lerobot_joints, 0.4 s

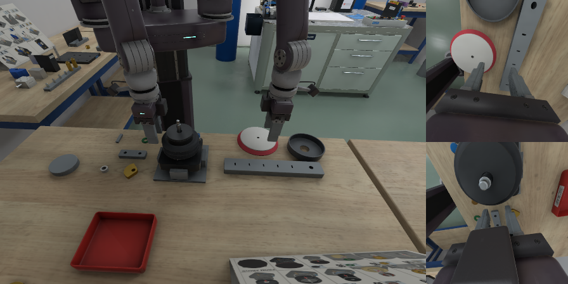R joints -16 34 37 98 -1 11 -54, 386 -96 120, 0 0 -100, 94 -34 0, 36. L joints 8 42 35 82 0 22 -117, 462 245 115, 0 0 -100, 94 -34 0, 54. Torso joints 881. Base. Camera 851 -71 499, -69 23 -68, 30 95 2
{"right_j1.pos": -15.9, "right_j2.pos": 34.4, "right_j3.pos": 36.8, "right_j4.pos": 97.7, "right_j5.pos": -0.5, "right_j6.pos": 11.1, "right_j7.pos": -53.7, "right_grip.pos": 38, "left_j1.pos": 7.9, "left_j2.pos": 41.6, "left_j3.pos": 34.5, "left_j4.pos": 81.6, "left_j5.pos": -0.5, "left_j6.pos": 21.9, "left_j7.pos": -117.5, "left_grip.pos": 58, "t1.pos": 880.6, "forward.pos": 0.0, "left.pos": 0.0, "turn_left.pos": 0.0}

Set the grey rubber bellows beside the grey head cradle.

{"right_j1.pos": -16.4, "right_j2.pos": 36.0, "right_j3.pos": 37.1, "right_j4.pos": 96.5, "right_j5.pos": -0.4, "right_j6.pos": 10.3, "right_j7.pos": -53.4, "right_grip.pos": 38, "left_j1.pos": -4.5, "left_j2.pos": 38.8, "left_j3.pos": 35.8, "left_j4.pos": 84.7, "left_j5.pos": 1.0, "left_j6.pos": 20.6, "left_j7.pos": -106.4, "left_grip.pos": 46, "t1.pos": 880.6, "forward.pos": -0.1, "left.pos": 0.0, "turn_left.pos": 0.0}
